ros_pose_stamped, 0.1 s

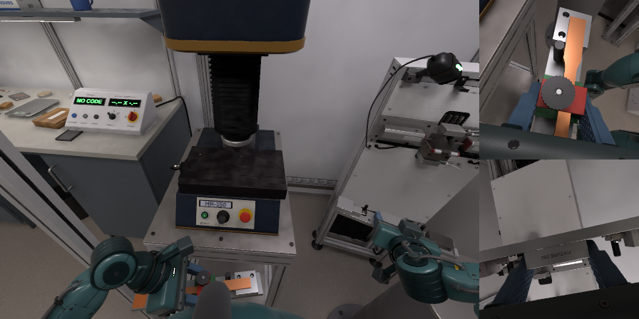R 375 -445 110, 74 -51 -43, 57 82 1, 62. L 280 50 82, 0 -62 -79, -100 0 0, 44. Base. Head -6 40. Camera 115 -9 585, 76 -8 -64, -10 -99 0
right_pose: {position: {x: 0.3746, y: -0.4454, z: 0.1099}, orientation: {x: 0.255, y: 0.805, z: -0.157, w: 0.512}}
right_gripper: {position: 0.0619}
left_pose: {position: {x: 0.2796, y: 0.0501, z: 0.0821}, orientation: {x: 0.669, y: -0.667, z: 0.231, w: 0.232}}
left_gripper: {position: 0.0439}
base: {forward: 0.0000, left: 0.0000, turn_left: 0.000}
head: {pan: -0.103, tilt: 0.699}

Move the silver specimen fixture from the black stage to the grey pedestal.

right_pose: {position: {x: 0.3267, y: -0.4629, z: 0.0787}, orientation: {x: 0.296, y: 0.791, z: -0.183, w: 0.503}}
right_gripper: {position: 0.0521}
left_pose: {position: {x: 0.2790, y: 0.0514, z: 0.0872}, orientation: {x: 0.668, y: -0.666, z: 0.234, w: 0.234}}
left_gripper: {position: 0.0041}
base: {forward: -0.0001, left: 0.0002, turn_left: 0.000}
